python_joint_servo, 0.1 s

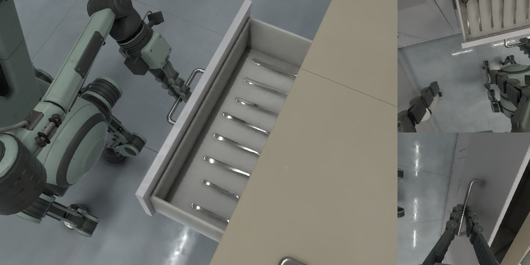R joints 106 -2 -97 103 -107 87 16, 488 148 712, 52 0 -85, 85 1 52, 9. L joints -13 121 27 99 121 -96 21, 459 406 865, 0 0 -100, 0 -100 0, 116. Torso joints 131. Camera 715 -214 1486, -18 35 -92, 90 44 -1
right.servo_j([1.842, -0.034, -1.698, 1.800, -1.869, 1.523, 0.278])
right.gripper.move(0.009)
left.servo_j([-0.232, 2.104, 0.470, 1.725, 2.115, -1.667, 0.370])
left.gripper.move(0.116)
torso.move(0.131)

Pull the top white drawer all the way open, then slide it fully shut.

right.servo_j([1.833, -0.033, -1.747, 1.698, -1.952, 1.468, 0.210])
right.gripper.move(0.000)
left.servo_j([-0.234, 2.105, 0.470, 1.722, 2.116, -1.667, 0.369])
